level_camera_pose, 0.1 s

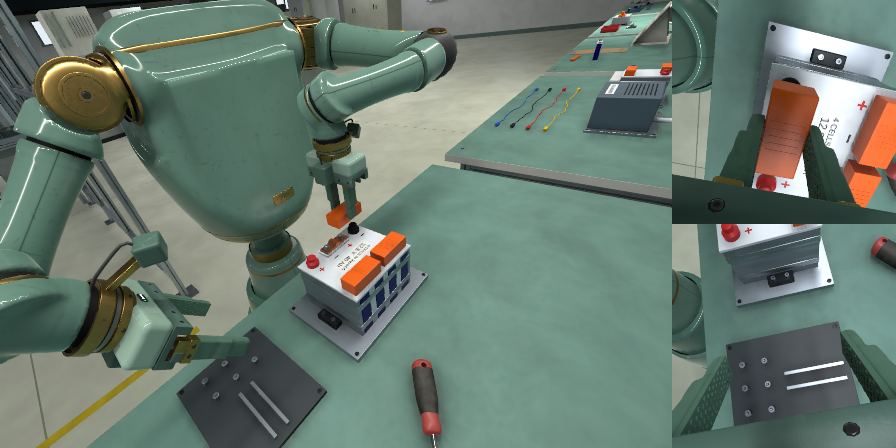R -206 308 247, 41 79 46, 75 0 -67, 90. L -34 322 518, 0 100 1, 74 0 -68, 32. Base. Camera 504, -9 57 82, 99 15 0
R449577312541579546575500433090 L492580379500600501574500432032 B500500500

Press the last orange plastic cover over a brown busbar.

L487583373500600500574500432023
